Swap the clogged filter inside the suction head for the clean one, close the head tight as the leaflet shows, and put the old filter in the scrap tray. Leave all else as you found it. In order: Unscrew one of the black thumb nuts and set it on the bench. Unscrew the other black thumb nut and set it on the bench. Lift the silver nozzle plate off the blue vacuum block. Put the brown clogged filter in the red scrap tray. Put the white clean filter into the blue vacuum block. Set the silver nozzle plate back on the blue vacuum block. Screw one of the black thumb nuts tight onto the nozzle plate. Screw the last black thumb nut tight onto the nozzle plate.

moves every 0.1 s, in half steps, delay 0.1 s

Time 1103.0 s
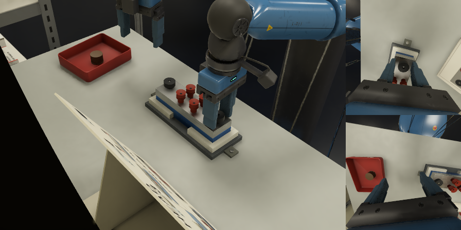C542 R486626455500600500586500449085e539590509 L528639397500600499434499425042e602589428

L500500500500442500500
L500500500500440500500
L500500500500440500500
L500498500500440500500
L502498501500440500500
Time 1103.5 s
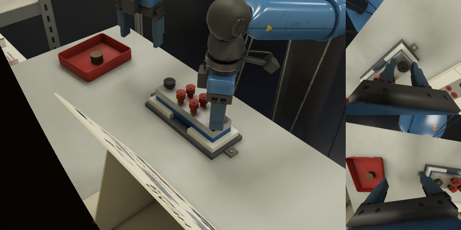C542 R486626455500600500586500449085e539590509 L528640396500600499486499401042e601589428

L502500501500440500500
L500500500500440500500
L500500500500440500500
L500500500500440500500
L500500500500440500500
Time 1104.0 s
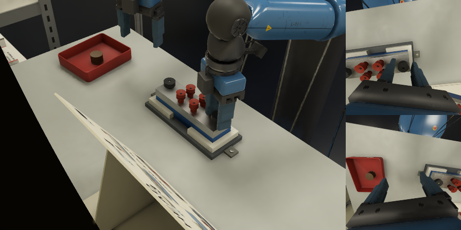C542 R486626455500600500586500449085e539590509 L528639396501600499538499407042e601589428

L500500500500440500500
L500500500500454500500
hold
L502498501500496500500
hold
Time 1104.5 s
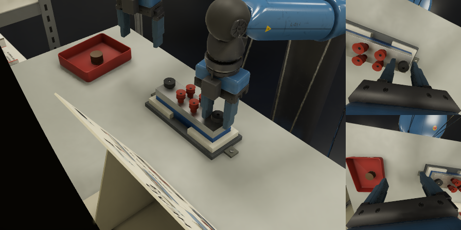C542 R486626455500600500586500449085e539590509 L528640396501600500577499436042e601589428

hold
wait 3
L499500502500500500495
hold
hold
hold
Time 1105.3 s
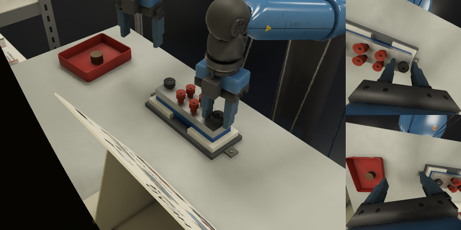C542 R486626455500600500586500449085e539590509 L528639397501600500578499437042e601589428

L500500500500500500495
L501500498500500500495
L500500500500500500495
L500498500500500500495
L500498500499500502495
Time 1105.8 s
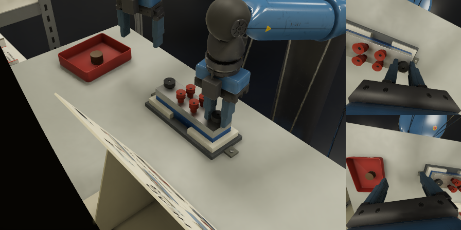C542 R486626455500600500586500449085e539590509 L528640397501600500578499437029e601589428

hold
L500498500500500500495
hold
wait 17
L500498500500518500500
L500498500500550500500
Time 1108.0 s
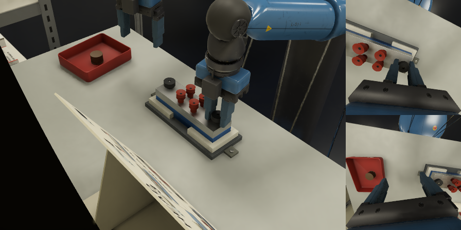C542 R486626455500600500586500449085e539590509 L528640397501600500578499437027e601589428

L500498500500572500500
L500498500500576500500
L500498500500576500500
L500498500500578500500
L500498500500578500500
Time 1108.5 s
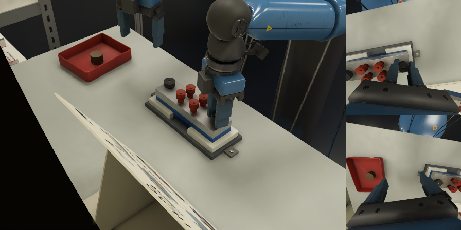C542 R486626455500600500586500449085e539590509 L528640397501600499533499406027e601589428

L500498500500578500500
L500498500500578500500
L500498500500576500500
L500498500500576500500
L500498500500578500500
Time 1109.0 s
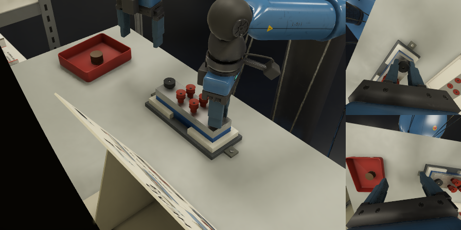C542 R486626455500600500586500449085e539590509 L528640396500600499453499412027e602589428

L500498500500578500500
L500498500500578500500
L500498500500578500500
L500498500500576500500
L500498500500576500500
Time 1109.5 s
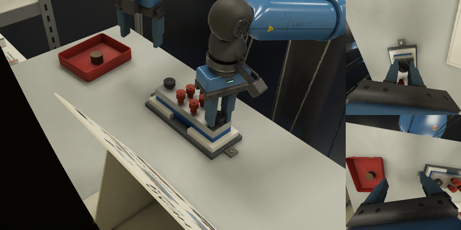C542 R486626455500600500586500449085e539590509 L528640396499600500405499467027e602589428

L500498500500578500500
L500498500500578500500
L500498500500578500500
L500498500500578500500
L500498500500560500500
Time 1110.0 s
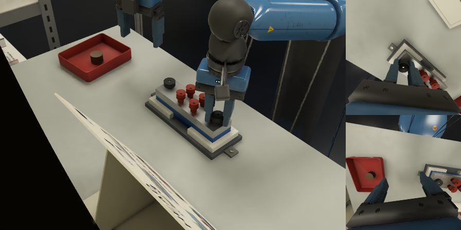C542 R486626455500600500586500449085e539590509 L528640396499600500408499540027e602589428

L500498500500528500500
hold
hold
L500500500500500500515
hold
hold
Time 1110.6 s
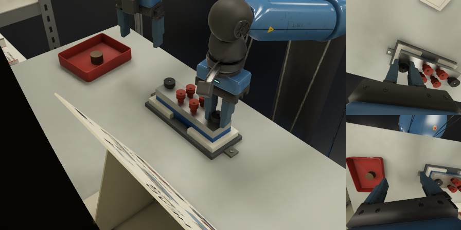C542 R486626455500600500586500449085e539590509 L528640397499600500423499564027e602589428

hold
hold
hold
hold
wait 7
L500498500500486500500
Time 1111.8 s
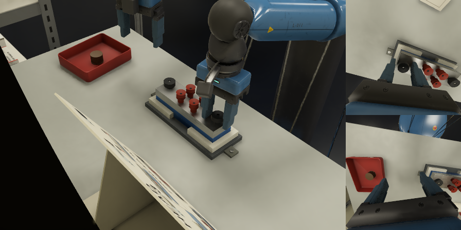C542 R486626455500600500586500449085e539590509 L528640396499600500423499564042e602589428

L500498500500462500500
L500500500500446500500
L500500500500440500500
L502500501500440500500
L502500501500440500500
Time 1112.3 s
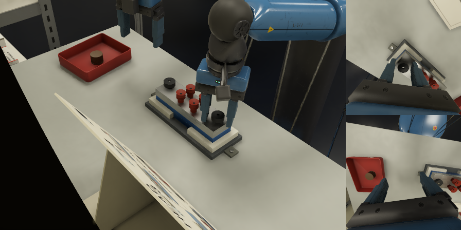C542 R486626455500600500586500449085e539590509 L528640396499600500405499531042e602589428

L500498500500440500500
L498498499500440500500
L497500501500440500500
L499500502500440500500
L502500501498440499500
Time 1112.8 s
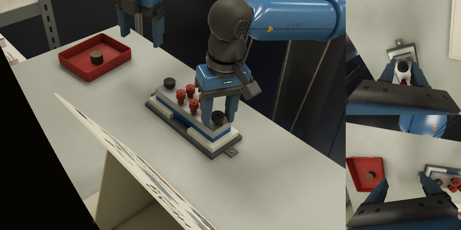C542 R486626455500600500586500449085e539590509 L528640396499600500403499474042e602589428

L503500499498440499500
L500498500500440500500
L500498500500440500500
L500500500500440500500
L500500500500440500500
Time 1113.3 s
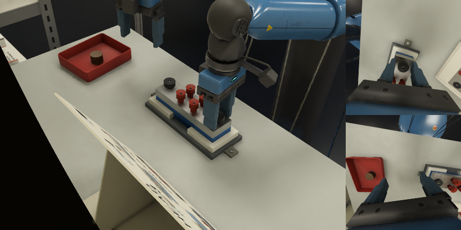C542 R486626455500600500586500449085e539590509 L528640396500600499438499421042e602589428

L500500500500442500500
L502500501500442500500
L502500501500440500500
L500500500500440500500
L500498500500440500500
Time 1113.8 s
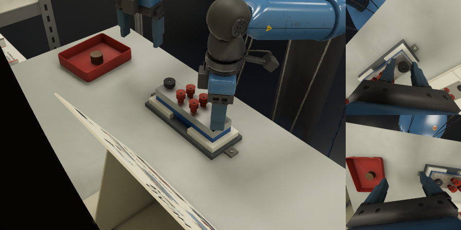C542 R486626455500600500586500449085e539590509 L528640397501600499491499400042e601589428

L500498500500440500500
L501500498500440500500
L501500498500440500500
L500500500500440500500
L501500503500440500500
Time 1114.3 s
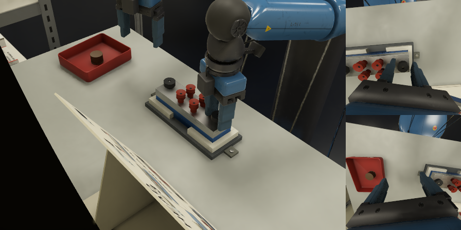C542 R486626455500600500586500449085e539590509 L528640396501600499548499412042e601589428

L501500503500440500500
L500500500500454500500
hold
L500498500499496502500
hold
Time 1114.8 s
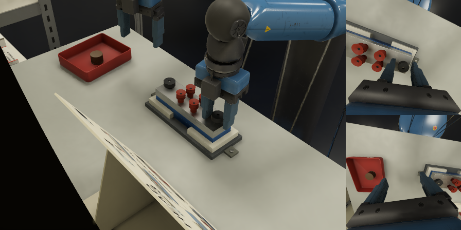C542 R486626455500600500586500449085e539590509 L528640396501600500577499436042e601588428

hold
hold
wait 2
L500500500501500498495
hold
hold
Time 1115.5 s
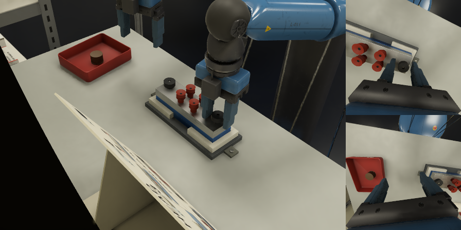C542 R486626455500600500586500449085e539590509 L528640396502600500577499436041e601589428

L500500500499500502495
hold
L502500501500500500495
hold
L500500500500500500495
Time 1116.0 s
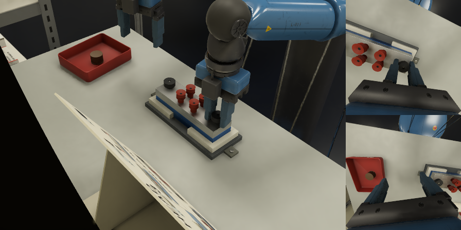C542 R486626455500600500586500449085e539590509 L528640396501600500577499436028e601589428

hold
hold
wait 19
L500500500500518500500
L500500500500550500500
L500500500500570500500
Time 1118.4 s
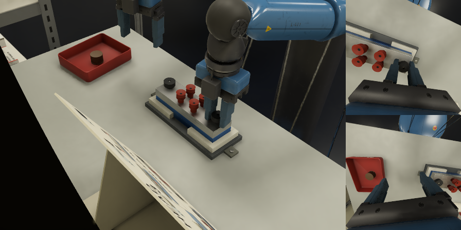C542 R486626455500600500586500449085e539590509 L528640396501600500573499432027e601589428

L500498500500576500500
L500498500500578500500
L500498500500578500500
L500498500500578500500
L500498500500578500500
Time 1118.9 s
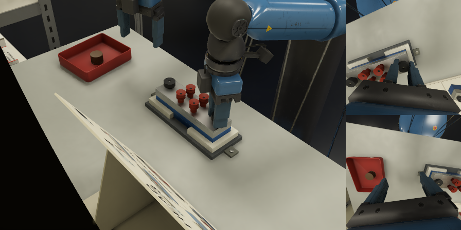C542 R486626455500600500586500449085e539590509 L528640396500600499511499401027e601589428

L500498500500576500500
L500498500500576500500
L500498500500578500500
L500498500500578500500
L500498500500578500500
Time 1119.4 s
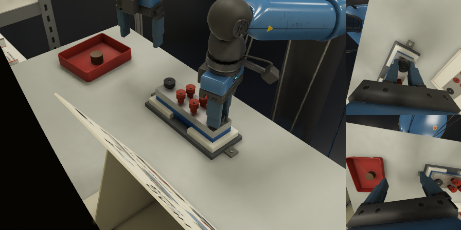C542 R486626455500600500586500449085e539590509 L528640396500600499440499420027e602589428

L500498500500578500500
L500498500500576500500
L500498500500576500500
L500498500500578500500
L500498500500578500500
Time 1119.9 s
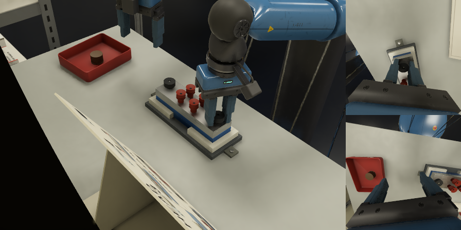C542 R486626455500600500586500449085e539590509 L528640397499600500402499482027e602589428

L500498500500578500500
L500498500500578500500
L500498500500578500500
L500498500500560500500
L500498500500526500500
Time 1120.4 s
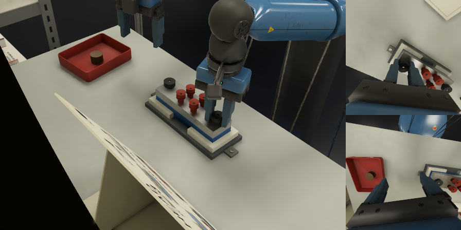C542 R486626455500600500586500449085e539590509 L528640397499600500412499548027e602589428

L500498500500506500500
hold
hold
L500500500500500500515
hold
hold
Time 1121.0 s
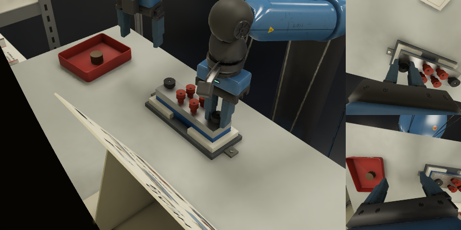C542 R486626455500600500586500449085e539590509 L528640397499600500423499564027e602589428

hold
hold
hold
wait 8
L500498500500486500500
L500498500500462500500
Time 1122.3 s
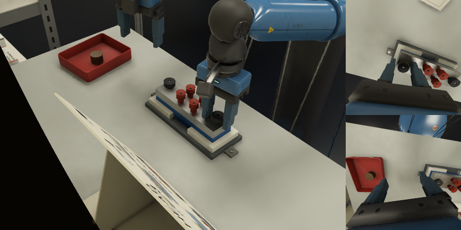C542 R486626455500600500586500449085e539590509 L528640397499600500423499564042e602589428

L500500500500446500500
L500500500500440500500
L500500500500440500500
L500500500500440500500
L500500500500440500500
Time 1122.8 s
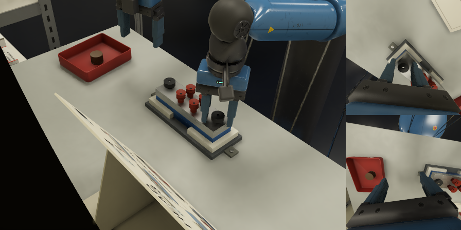C542 R486626455500600500586500449085e539590509 L528640396499600500402499521042e602589428

L500498500500440500500
L500498500500440500500
L500500500500440500500
L500500500498440499500
L502500501498440499500
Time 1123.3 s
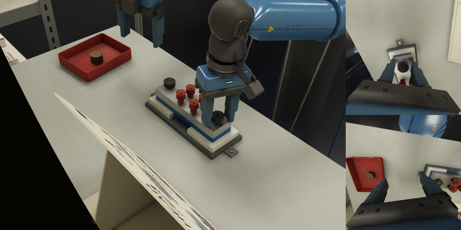C542 R486626455500600500586500449085e539590509 L528640396499600499407499463042e602589428

L500498500500440500500
L500498500500440500500
L500500500500440500500
L500500500500442500500
L500500500500442500500
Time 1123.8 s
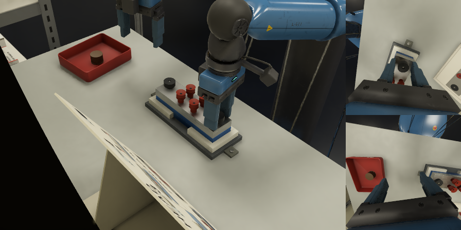C542 R486626455500600500586500449085e539590509 L528640396500600499443499418042e602589428

L502500501500440500500
L502500501500440500500
L500500500500440500500
L500500500500440500500
L500498500500440500500
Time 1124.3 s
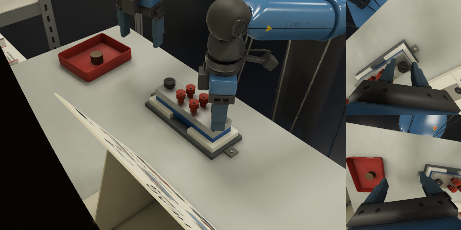C542 R486626455500600500586500449085e539590509 L528640396501600499497499400042e601589428

L500498500500440500500
L500500500500440500500
L502500501500440500500
L500500500500440500500
L500500500500440500500
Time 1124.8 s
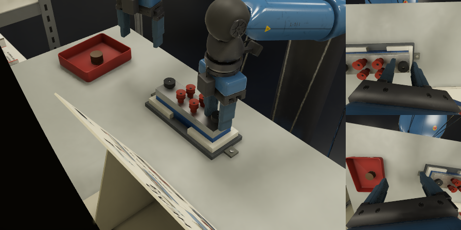C542 R486626455500600500586500449085e539590509 L528640396502600499553499415042e601589428

L500500500499454502500
L502498501499480502500
L502498501500496500500
hold
hold
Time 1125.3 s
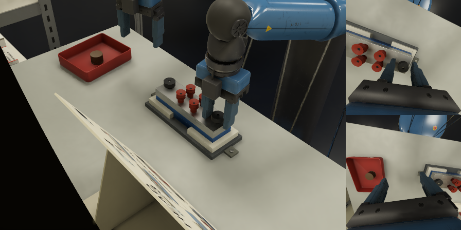C542 R486626455500600500586500449085e539590509 L529640397501600499577499436042e601589428

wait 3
L500500500500500500495
hold
hold
L500500500500500500505
L500500500500500500505
L500500500500500500505
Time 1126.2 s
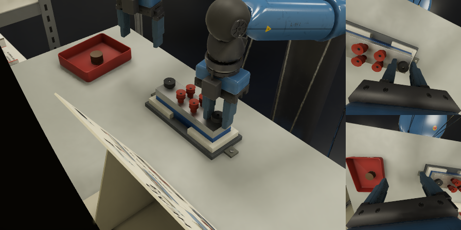C542 R486626455500600500586500449085e539590509 L529640396501600500577499436036e601589428

L500498500500500500505
L500498500500500500505
L502498501500500500505
hold
hold
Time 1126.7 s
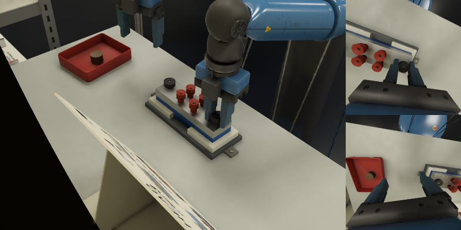C542 R486626455500600500586500449085e539590509 L528640396501600500577499436027e601589428

L500498500500500500505
hold
hold
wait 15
L500498500500518500500
L500498500500550500500
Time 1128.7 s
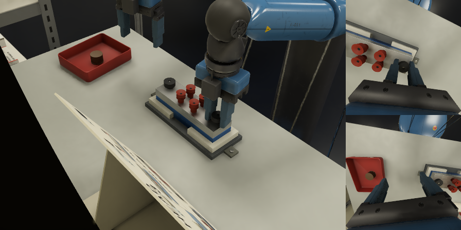C542 R486626455500600500586500449085e539590509 L528640396501600500576499435027e601589428

L500498500500570500500
L500498500500576500500
L500498500500578500500
L500498500500578500500
L500498500500578500500
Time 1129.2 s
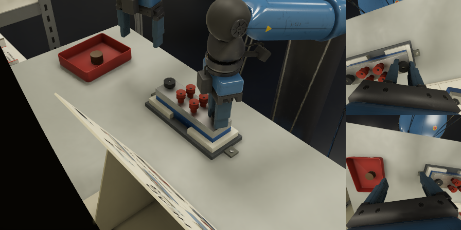C542 R486626455500600500586500449085e539590509 L528640396501600499518499402027e601589428

L500498500500578500500
L500498500500576500500
L500498500500576500500
L500498500500578500500
L500498500500578500500
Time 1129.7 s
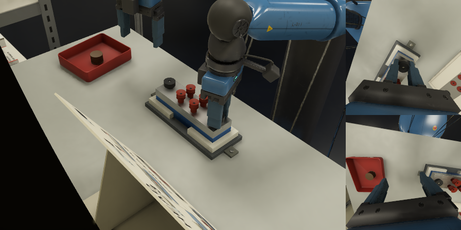C542 R486626455500600500586500449085e539590509 L528640396500600499446499416027e602589428

L500498500500578500500
L500498500500578500500
L500498500500576500500
L500498500500576500500
L500498500500578500500
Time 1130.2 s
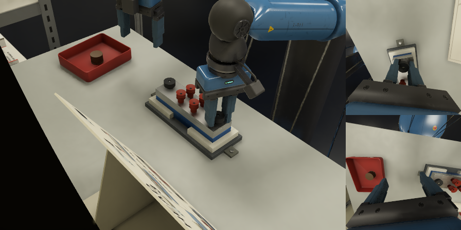C542 R486626455500600500586500449085e539590509 L528640396499600499403499475027e602589429

L500498500500578500500
L500498500500578500500
L500498500500578500500
L500498500500576500500
L500498500500558500500
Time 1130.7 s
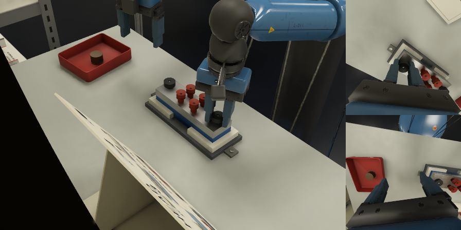C542 R486626455500600500586500449085e539590509 L528640397499600500412499548027e602589428

L500498500500528500500
hold
hold
L500500500500500500515
hold
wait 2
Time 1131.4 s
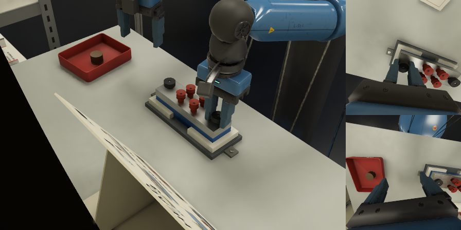C542 R486626455500600500586500449085e539590509 L528640397499600500423499564027e602589428

hold
hold
hold
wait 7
L500498500500486500500
L500498500500462500500
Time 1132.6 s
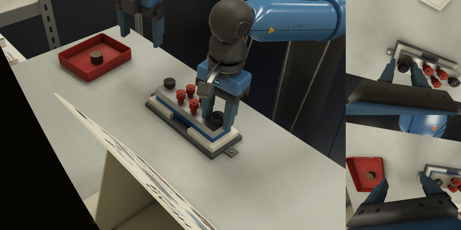C542 R486626455500600500586500449085e539590509 L528640397499600500423499564042e602589428

L500500500500446500500
L500500500500440500500
L500500500500440500500
L500500500500440500500
L500500500500440500500
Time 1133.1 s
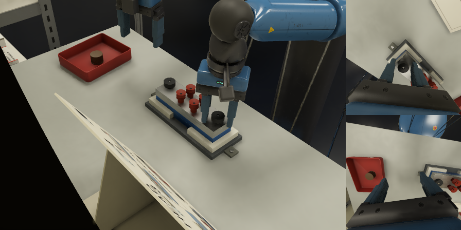C542 R486626455500600500586500449085e539590509 L528640396499600500402499521042e602589428

L500498500500440500500
L500498500500440500500
L500500500500440500500
L500500500498440499500
L502500501498440499500
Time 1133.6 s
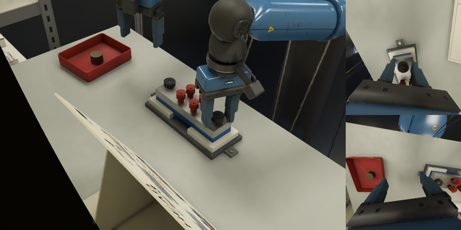C542 R486626455500600500586500449085e539590509 L528640396499600499407499463042e602589428

L502498501500440500500
L500498500500440500500
L498500499500440500500
L500500500500442500500
L502500501500442500500
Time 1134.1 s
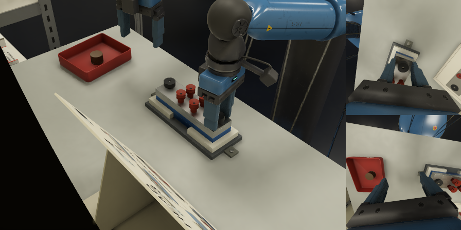C542 R486626455500600500586500449085e539590509 L528640396500600498443499418042e602589428

L502500501500440500500
L502500501500440500500
L500498500500440500500
L500500500500440500500
L500500500500440500500
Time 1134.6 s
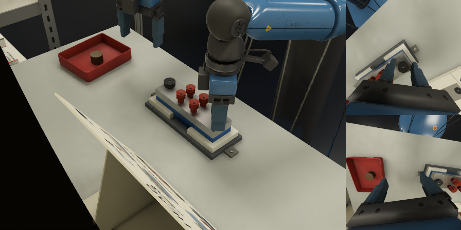C542 R486626455500600500586500449085e539590509 L529640396501600498491498400042e601589428

L500500500500440500500
L502500501500440500500
L502500501500440500500
L500498500499440502500
L500498500499440502500
